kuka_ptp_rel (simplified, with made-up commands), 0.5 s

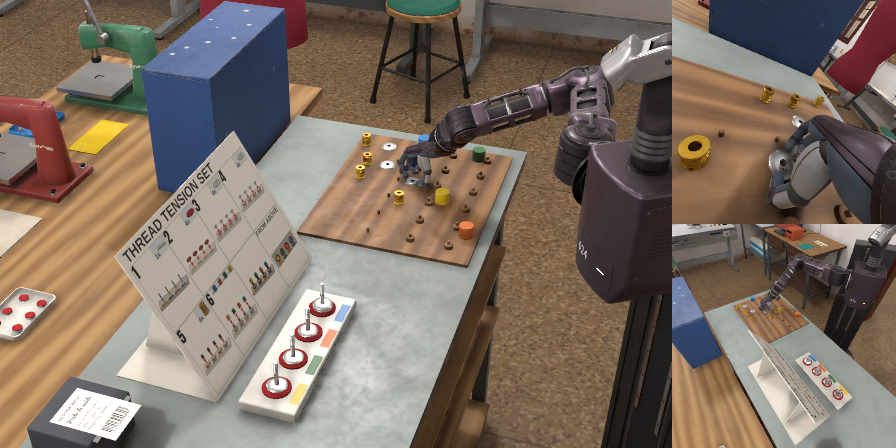R joints 95 124 -112 114 46 -49 79, 247 -569 8, 19 8 -98, 40 -92 0, 18, tips 13 17 91, 14 59 91, 6 36 62, -8 34 55, -18 33 49. Torso joints 607. Base. Camera 834 1130 1127, -19 -80 -57, -97 25 -2

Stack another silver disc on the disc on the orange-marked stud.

PTP_REL {A1 -1.98, A2 0.58, A3 5.33, A4 1.33, A5 3.71, A6 -2.51, A7 -2.21}
GRIP(3.3)
SET_thumb({thumb_x 0.6, thumb_y 5.6, thumb_z -0.8})
SET_index({index_x 0.1, index_y -4.4, index_z -0.8})
SET_middle({middle_x 0.0, middle_y -0.8, middle_z -3.3})
SET_ring({ring_x 0.0, ring_y 0.0, ring_z -1.9})
SET_little({little_x -0.5, little_y 0.0, little_z -2.2})
